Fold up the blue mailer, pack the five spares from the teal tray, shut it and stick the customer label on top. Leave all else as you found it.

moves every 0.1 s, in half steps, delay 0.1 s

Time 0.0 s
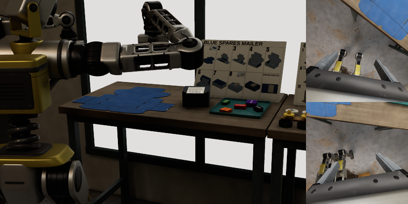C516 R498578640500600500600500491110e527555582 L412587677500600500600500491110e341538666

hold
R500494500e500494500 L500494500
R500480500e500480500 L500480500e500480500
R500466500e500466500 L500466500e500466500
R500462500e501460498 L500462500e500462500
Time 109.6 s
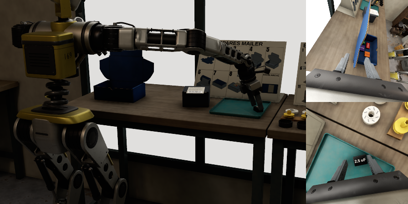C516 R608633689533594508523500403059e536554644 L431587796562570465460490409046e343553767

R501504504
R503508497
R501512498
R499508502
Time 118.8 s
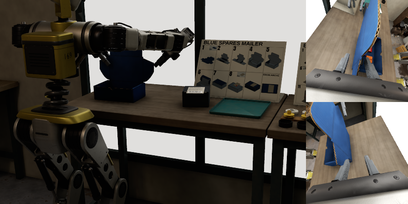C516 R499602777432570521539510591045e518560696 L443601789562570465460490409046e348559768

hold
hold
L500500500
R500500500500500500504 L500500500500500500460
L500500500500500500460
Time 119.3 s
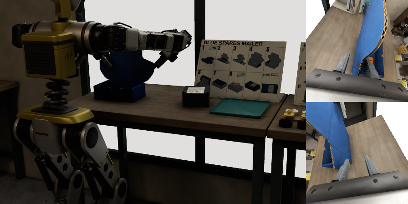C516 R497603778432570522540510591045e518560696 L444602788562570465460490409046e350560768

L500500500500500500460
R500500500500500500497 L500500500500500500487
hold
hold
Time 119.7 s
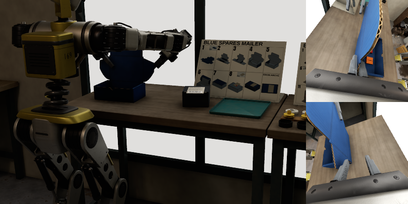C516 R497603778432570522540510591047e518560696 L444602788562570465460490409002e350560768

R499500489
R497498470
R490496457
R480496456
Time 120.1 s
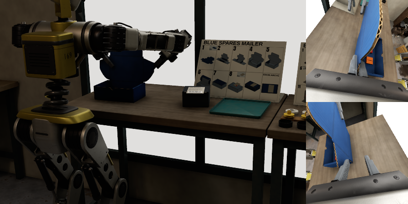C516 R497603775432570522539510591046e521561693 L444602788562570465460490409002e350560768

R467496463
R456494472
R450496487
R448496501e500496500
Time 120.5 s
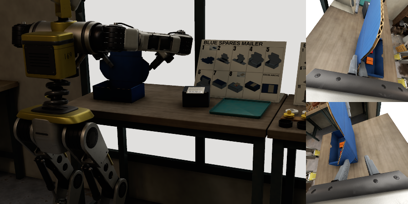C516 R491602767433570522540510591046e527561683 L444602788562570464459490409002e350560768

R450498512e493494517
R456500526
R465502531
R475502526
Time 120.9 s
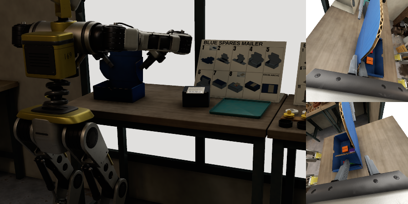C516 R481602769432570521539510591046e525561686 L444602788562570465460490409002e350560768

R485500516
R493500508
hold
hold
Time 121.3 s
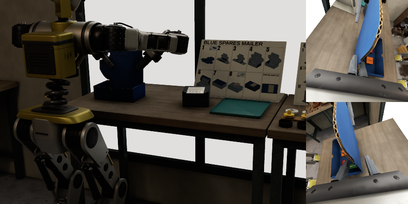C516 R478602773432570521539510591046e523561690 L444602788562570465460490409002e349560768

R500500500500500500460 L502500499500500500527
R500500500500500500460
R499500502500500500465
hold
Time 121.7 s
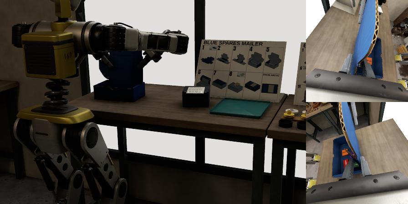C516 R478602773432570521539510591006e523561690 L444602788562570465460490409029e350560768

hold
hold
L496500501
L470500510
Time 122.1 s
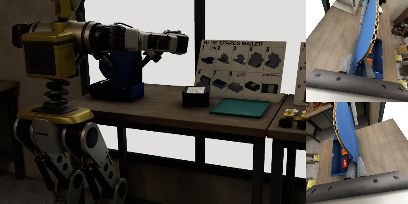C516 R478602773432570521539510591005e523561690 L444602788562570465460490409029e350560768

L438502519
L419502526e448494491
L420500524
L440494498
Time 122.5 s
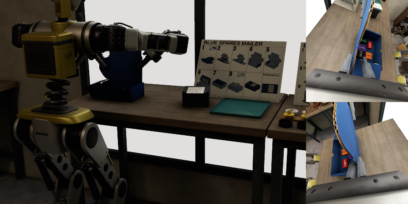C516 R477602773432570521539510591005e523561690 L433603791562570465460490409029e342560766

L463492464
L486494443
L503496440
R503500503 L525496445
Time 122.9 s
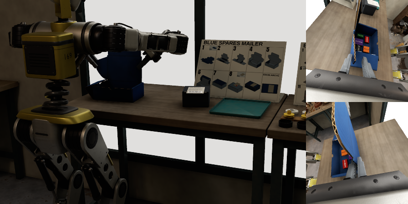C516 R477602773431570519537510592006e522562690 L424601787563570466461491408030e332559763

L542496452e513496506
L555498464e531494514
L562500481
L562504502
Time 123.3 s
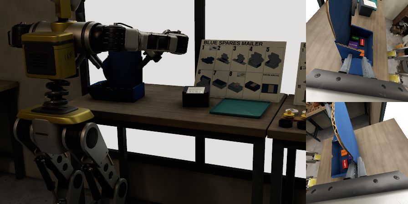C516 R478602773432570520538510592005e523561690 L431601777562570466461490408030e333558763

L557504517
L538492518500500500500
L517476507
L503478503
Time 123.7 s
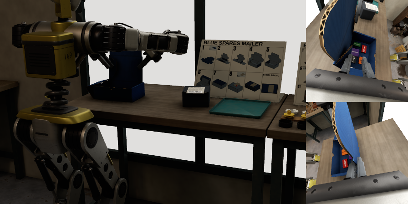C516 R478602773432570521539510591005e523561690 L442601779562570465460490409029e343559767

hold
L501498502
hold
L499498496500500500525
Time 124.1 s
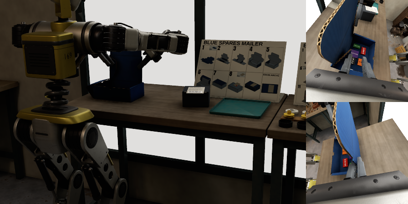C516 R478602773432570522540510591005e523561690 L442598779562571465461490409029e343558767

L485500468498494501500
L466502440493486504500
L451508433485476508500e430490477
L449514449478466512500e436482476
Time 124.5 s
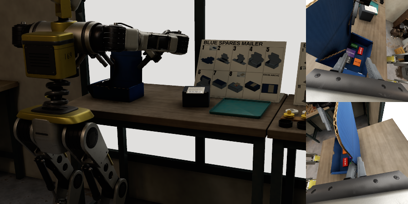C516 R478602773432570522540510591005e523561690 L439598773563571467465487407054e337558765

L451516483472456517500e446486477
L454518513468450517500e456496478
L458518529466448517500e466496481
L459522533465448519500e475494486
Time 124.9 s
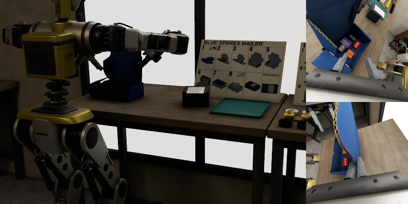C516 R477602773432570521539510591005e523561690 L429601768565572473497467406054e325555760

L463524533465448519500e477498487
L469526532466448515500e484496491
L477534528467446513500
L482538526467444511500
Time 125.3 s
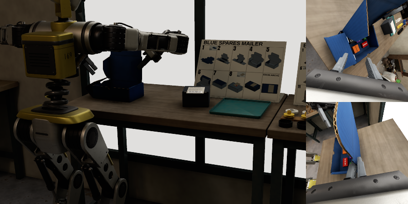C516 R477602773432570521539510591005e523562690 L421606775565573480536447424054e320554757

L482542524467444511500
L482544524470446510500
L496538513479464506500
L514532502
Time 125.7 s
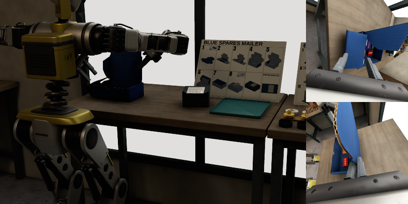C516 R478602773432570521539510591005e523562690 L417615780565575489565436459054e319555756

L526530495
L526528495502500501500
L530516492506498502500
L535502488513496506500
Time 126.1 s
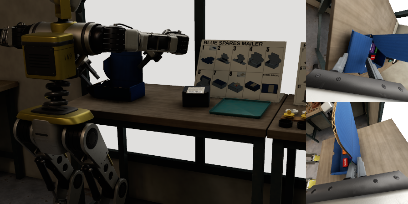C516 R478601773433571522540509591005e523561689 L420621781565576491569437465055e322557758

L538496484519494512500
L540500487525492514500
L535508490527492514500e546478522
L532512491529494513500e547484523
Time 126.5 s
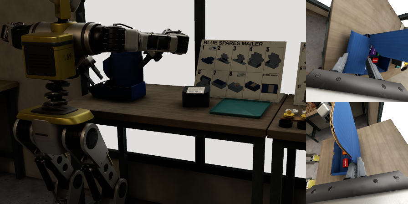C516 R479601773433571523540509591005e523561689 L424619779556583505577450462055e327552761

L531514493530494511500
L531516493530496511500
L529518494528496511500
L525520493524498509500
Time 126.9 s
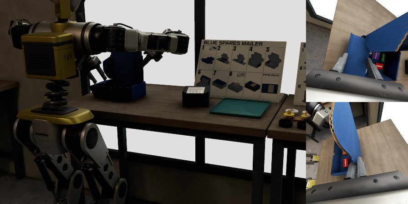C516 R479601773433570523540509591005e523561689 L428618778544586528585470457055e336548765

L523522494515500505500
L518522497506502500500
hold
hold
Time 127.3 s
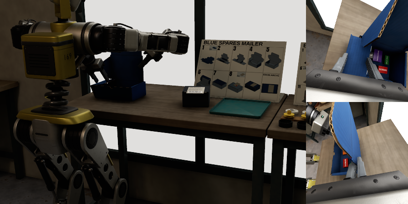C516 R479601773433571523540509591005e523561689 L430618777536583542588484456056e343549767

R491508503 L504498501495504496514
L495476503492504493500
R493508504 L481472509479508485500
R497502503 L469480512465512479500
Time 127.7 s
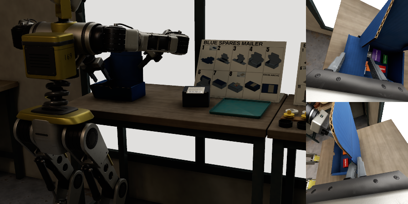C516 R478602774432570522540510591005e523562690 L430616777537584539588482456070e342548767

L466494515455514476500
L469500514456514474500
L472510510458512475500
R500500500 L477516508463510478500
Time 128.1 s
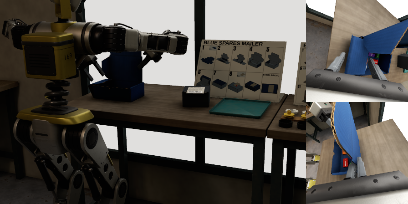C516 R478602774432570521539510591005e522562691 L423614780553584511579455457070e326548761

L486514504475508486500
L492510500488504492500
L496504499495502496500
hold
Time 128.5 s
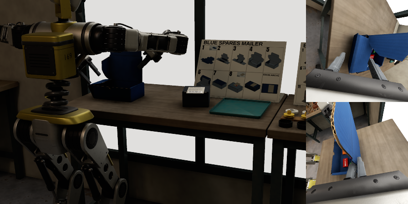C516 R478602774432570521539510591005e522562691 L420617781563577492570439464070e322553758

hold
L501502498
hold
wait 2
L501502498e505490504
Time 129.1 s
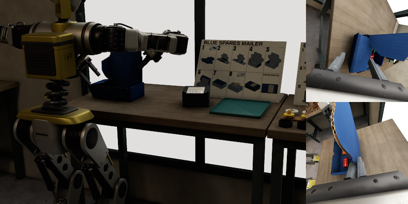C516 R478602774432570521539510591005e522562691 L420617781563577491570438464070e321553758

Le505490504
Re500494500
Le502502501
hold
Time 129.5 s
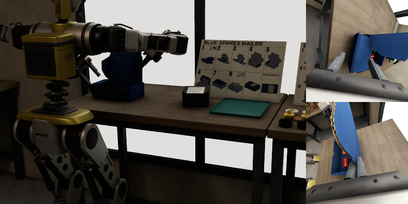C516 R478602774432570521539510591005e522562691 L420617781563577491570438464070e322552759

L506506500501500502500
L518512497503500503500
L527520494504498501500
L531524495506496502500
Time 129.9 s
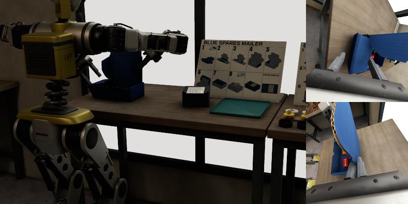C516 R478602774432570521539510591005e522561691 L421619780562578492571440463070e324552760

L529516494
L521502492
L517496493506498502500
L517496493515494505500
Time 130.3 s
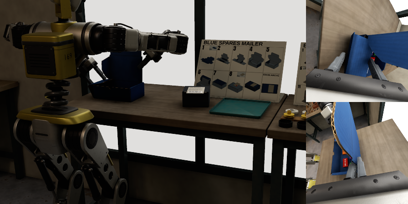C516 R478602774432570521539510591005e522561691 L427622779562579495572441463070e329552762

L518498495524488509500
L518500495528486511500
L516502494531488509500
R500500500 L514504494529490507500
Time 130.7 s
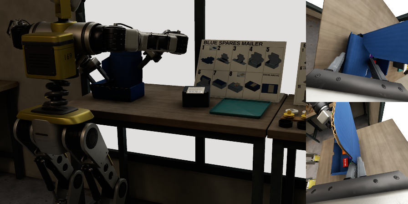C516 R478602774432570521539510591005e522561691 L431621778557582511578452460070e334548764

L511502497524492505500
L508500500514494502500
L504498501506496502500
hold
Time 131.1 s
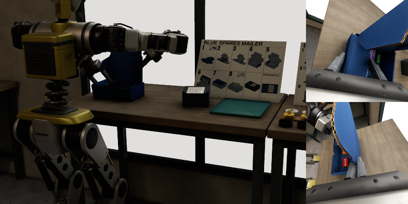C516 R478602774432570521539510591005e522561691 L433622777552581529582462457070e337551766

hold
hold
L494502506508500507480
L490506514517498513500
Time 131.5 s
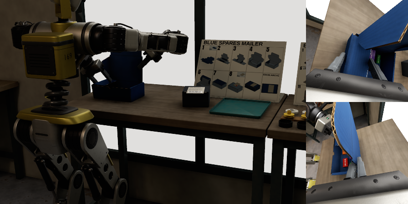C516 R478602774432570521539510591005e522561691 L433622777551581530583463458070e338551766

L493512515519498518500
L498516514521498521500
L500518513523498522500
L498520512523498522500e552502509
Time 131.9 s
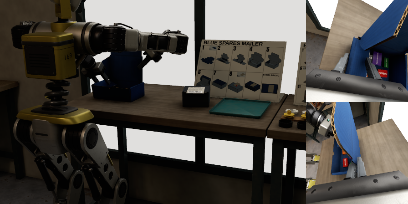C516 R478602774432570522539510591005e522561691 L432624780540581543587481454050e343551767

L496524513519498518500
L495526517516498515500
L495528517509498511500
L498522514505498506500
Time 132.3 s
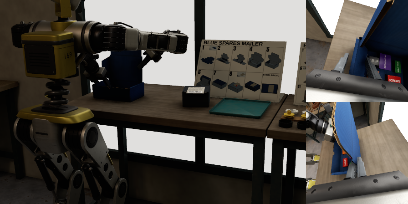C516 R478602774432570522539510591005e522561691 L432628783530579554589498454050e352552769

L499518510
L500516508
hold
L499504502
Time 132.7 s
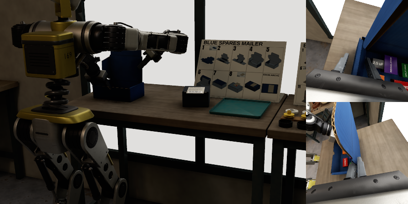C516 R478602774432570522539510591005e522561691 L432632785528579555589500454050e354555769

hold
hold
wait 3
L499500502
hold
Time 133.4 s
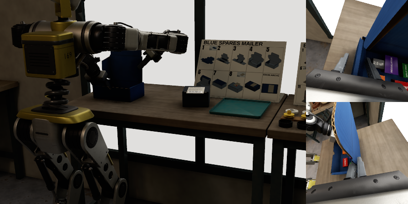C516 R478602774432570522539510591005e522561691 L432632785528579555589500454050e354555769

hold
hold
L498498501500500500460
L498498501500500500460
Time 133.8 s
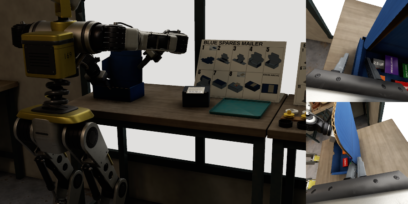C516 R478602774432570522539510591005e522561691 L432632785528579555589500454048e354555769

L498500501500500500467
L498504501501500502500
hold
hold
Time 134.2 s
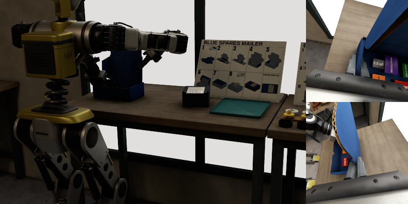C516 R478602774432570522539510591005e522561691 L431632785529579554589500454009e353555769

hold
L499514502
L499526502
L498540501
L498550501e511526499
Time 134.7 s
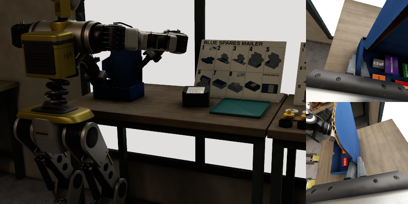C516 R478602774432570522540509591005e522561691 L431632786529579555588500453009e353555769

L498548501e513522500
L498542501e513518500
L498526501
L498510499
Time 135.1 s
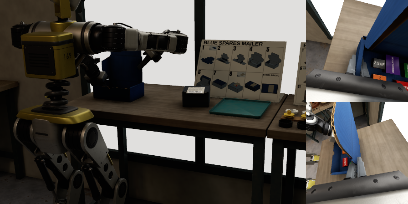C516 R478602774432570522540509591005e522561690 L431633786529578555588500453009e354555769

L498506499
hold
hold
L498506499498498499521
hold
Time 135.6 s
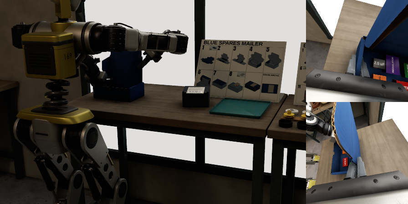C516 R478602774432570521539510591005e522561691 L431633786529578555588500453009e354555769

hold
hold
L499500498
L498488493
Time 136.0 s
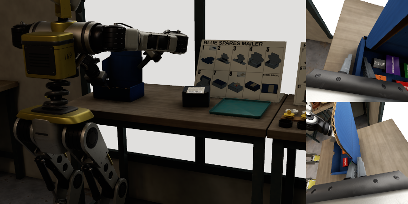C516 R478602774432570522539510591005e522561691 L431633786529579554589500454030e353555769

L493466481502500501500
L485438466e481462501
Re500500500 L478426464498510499500e462450495
L472430475494526500500
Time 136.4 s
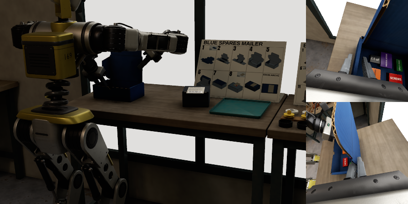C516 R478602774432570521539510591005e522561691 L429624780529579554588500453030e351551769

L472444489491542502500
L476460503487556500500
L480472511487560500500e428456468
L483476514488554498500e452454473
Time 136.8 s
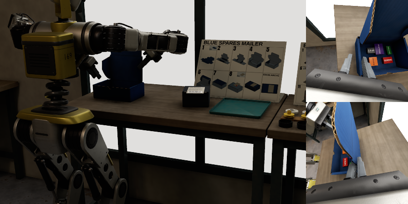C516 R478602774432570521539510591005e522561691 L423613779543583536568496427030e335541764

L484478512490548499500e471460479
L486478512492546498500e474486484
L488480511494546498500e472522489
L491482510495548496500e476544495
